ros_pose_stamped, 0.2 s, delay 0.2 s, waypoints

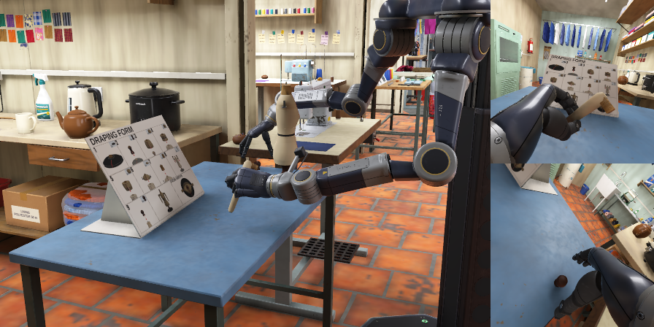R 462 -601 62, 1 0 -100, 100 3 1, 96, tips 15 -12 123, 21 106 124, 4 106 125, -13 106 122, -28 105 102. L 590 13 115, 26 -82 -51, -90 -1 -44, 15, tips 15 -31 124, 24 -60 125, 7 -60 125, -10 -42 56, -21 -41 51. Base. Camera 710 1389 520, -10 -97 -24, -99 10 -1
right_pose: {position: {x: 0.4623, y: -0.6006, z: 0.0621}, orientation: {x: 0.697, y: 0.717, z: 0.002, w: 0.002}}
right_gripper: {position: 0.0960}
right_thumb: {thumb_x: 0.0150, thumb_y: -0.0120, thumb_z: 0.1230}
right_index: {index_x: 0.0212, index_y: 0.1059, index_z: 0.1241}
right_middle: {middle_x: 0.0038, middle_y: 0.1063, middle_z: 0.1253}
right_ring: {ring_x: -0.0128, ring_y: 0.1064, ring_z: 0.1216}
right_little: {little_x: -0.0281, little_y: 0.1048, little_z: 0.1020}
left_pose: {position: {x: 0.5900, y: 0.0128, z: 0.1146}, orientation: {x: 0.539, y: -0.681, z: 0.464, w: 0.175}}
left_gripper: {position: 0.0146}
left_thumb: {thumb_x: 0.0153, thumb_y: -0.0307, thumb_z: 0.1237}
left_index: {index_x: 0.0240, index_y: -0.0604, index_z: 0.1253}
left_middle: {middle_x: 0.0068, middle_y: -0.0602, middle_z: 0.1253}
left_ring: {ring_x: -0.0098, ring_y: -0.0417, ring_z: 0.0561}
left_little: {little_x: -0.0215, little_y: -0.0412, little_z: 0.0509}
base: {forward: 0.0000, left: 0.0000, turn_left: 0.000}

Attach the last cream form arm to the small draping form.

right_pose: {position: {x: 0.4627, y: -0.6004, z: 0.0628}, orientation: {x: 0.697, y: 0.717, z: 0.002, w: 0.002}}
right_thumb: {thumb_x: 0.0150, thumb_y: -0.0117, thumb_z: 0.1236}
right_index: {index_x: 0.0210, index_y: 0.1057, index_z: 0.1248}
right_middle: {middle_x: 0.0038, middle_y: 0.1064, middle_z: 0.1253}
right_ring: {ring_x: -0.0128, ring_y: 0.1065, ring_z: 0.1215}
right_little: {little_x: -0.0276, little_y: 0.1040, little_z: 0.1026}
left_pose: {position: {x: 0.5668, y: -0.0311, z: 0.1261}, orientation: {x: 0.526, y: -0.613, z: 0.548, w: 0.218}}
left_gripper: {position: 0.0000}
left_thumb: {thumb_x: 0.0172, thumb_y: -0.0488, thumb_z: 0.1174}
left_index: {index_x: 0.0221, index_y: -0.0515, index_z: 0.1219}
left_middle: {middle_x: 0.0056, middle_y: -0.0516, middle_z: 0.1212}
left_ring: {ring_x: -0.0097, ring_y: -0.0417, ring_z: 0.0561}
left_little: {little_x: -0.0211, little_y: -0.0409, little_z: 0.0509}
